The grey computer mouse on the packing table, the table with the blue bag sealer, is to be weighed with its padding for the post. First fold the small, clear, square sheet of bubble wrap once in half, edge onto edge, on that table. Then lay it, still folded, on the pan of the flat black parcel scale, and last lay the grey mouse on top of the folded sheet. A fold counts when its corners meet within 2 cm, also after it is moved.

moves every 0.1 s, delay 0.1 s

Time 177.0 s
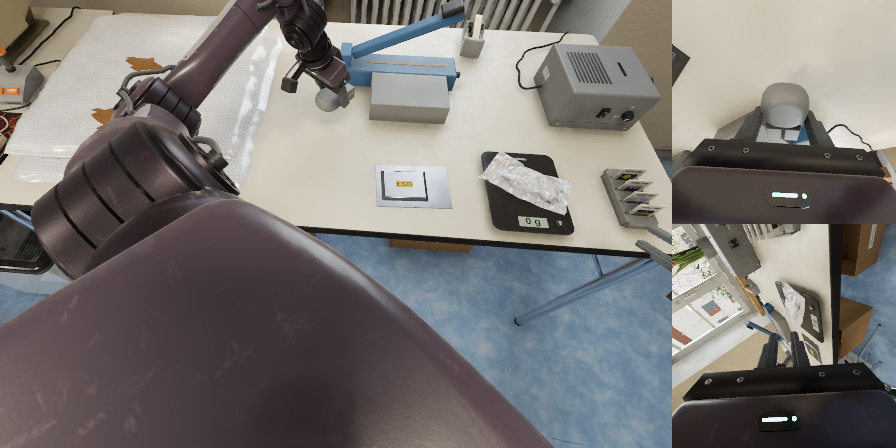C561 R634622316471538588472585454018e618562192 L506632411527593526432499574059e439580340

L547499477500516499500e516490512
L547498477500516499500e521492512
L548498476500515499500e524493512
L547498476500515500500e527494512
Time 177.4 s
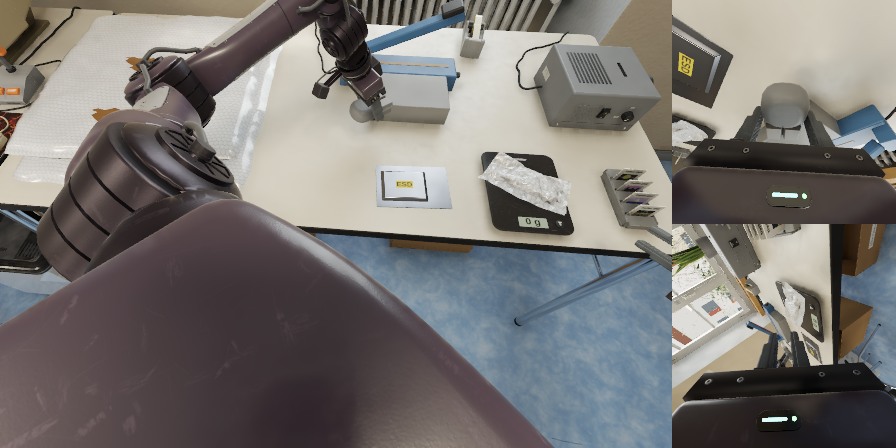C561 R633622316471538588472585454018e618562192 L528633402533593518452500588059e446576345

L546498477500515500500e530494511
L547498477500515500500e532493510
L546499476500516500500e535494508
L546499476500516500500e537495506
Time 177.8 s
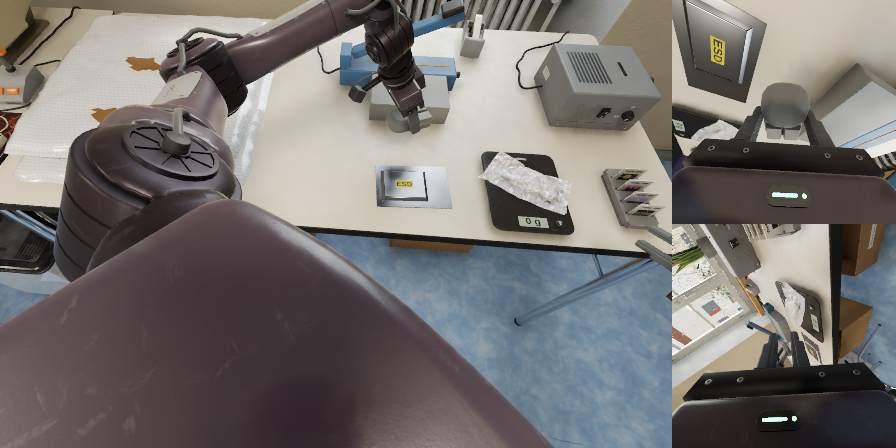C561 R633621316471538588472585454018e618562191 L549632392536593510474500597059e460573350

L546498477500515499500e540497504
L546498477500515499500e542498501
L546499476500515500500e544493499
L545499476501515500500e547491497
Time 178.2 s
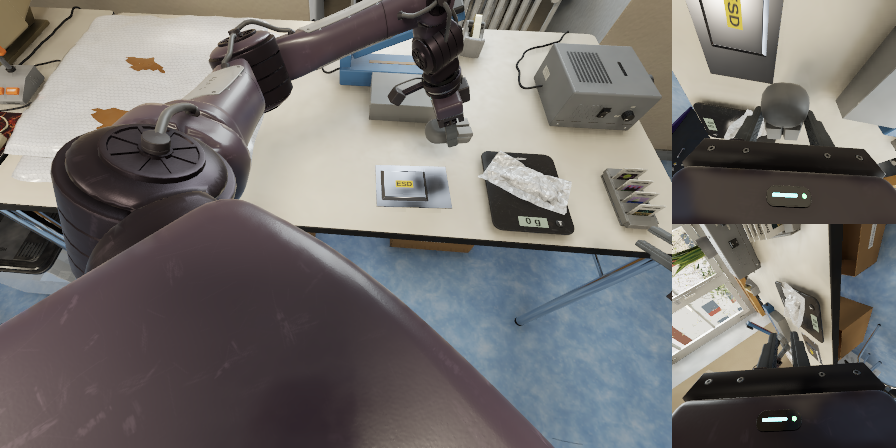C561 R633621316471538588472585455018e617562191 L570632382537593501498500600059e477571351

L545498477501515500500
L545498477500515500500
L545498477500515499500
L542498478500514499500
